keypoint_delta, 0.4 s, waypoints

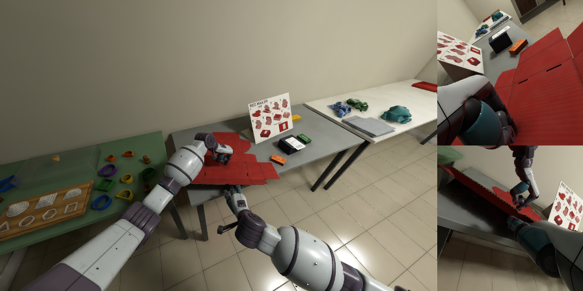R 84 723 326, 0 98 17, 1 -17 98, 33, tips 72 128 92, 37 174 124, 7 188 127. L 42 704 617, 1 100 0, -87 1 -49, 0, tips 30 -54 100, 26 -60 154, 8 -54 93. Base. Head 0 42. Camera 1516, 0 67 74, 100 0 0

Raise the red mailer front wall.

R501493527500500496500498505t500500500i501504495m500504495 L502508500498500499498500499t500499499i498490502m500500500 B500500500
